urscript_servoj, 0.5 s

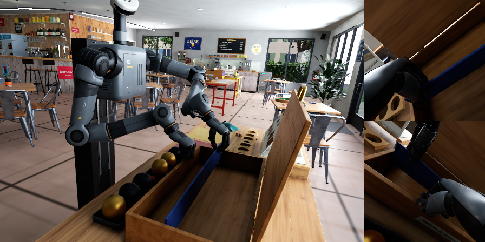R joints -13 13 -30 126 -16 -77 37, 443 -155 87, 1 2 -100, 99 -12 1, 0, tips 37 65 102, 25 44 64, 6 40 65, -13 37 60. L joints 73 33 -93 102 34 -66 95, 559 -62 125, 0 -1 -100, -99 12 0, 0, tips 17 -39 123, 24 -55 125, 6 -56 124, -13 -56 121. Torso joints 701. Base. Camera 658 -1013 495, -26 93 -26, 96 29 6
servoj([-0.2344, 0.2345, -0.5247, 2.1989, -0.2765, -1.3381, 0.6408]) # right
rq_move(255) # right
set_thumb([0.037, 0.065, 0.102]) # right
set_index([0.025, 0.044, 0.064]) # right
set_middle([0.006, 0.040, 0.065]) # right
set_ring([-0.013, 0.037, 0.060]) # right
servoj([1.2785, 0.5808, -1.6236, 1.7726, 0.5908, -1.1550, 1.6667]) # left
rq_move(254) # left
set_thumb([0.017, -0.039, 0.123]) # left
set_index([0.024, -0.055, 0.125]) # left
set_middle([0.006, -0.056, 0.124]) # left
set_ring([-0.013, -0.056, 0.121]) # left
set_torso([0.701])
set_base([0.000, 0.000, 0.0000])

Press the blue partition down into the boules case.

servoj([-0.2333, 0.2360, -0.5291, 2.1677, -0.2838, -1.3306, 0.6450]) # right
set_thumb([0.034, 0.065, 0.103]) # right
set_index([0.025, 0.042, 0.064]) # right
set_middle([0.006, 0.040, 0.064]) # right
set_ring([-0.013, 0.038, 0.060]) # right
servoj([1.2519, 0.5700, -1.6266, 1.7420, 0.5677, -1.1233, 1.6795]) # left
rq_move(255) # left
set_thumb([0.020, -0.061, 0.113]) # left
set_index([0.023, -0.040, 0.118]) # left
set_middle([0.006, -0.050, 0.121]) # left
set_ring([-0.013, -0.052, 0.119]) # left
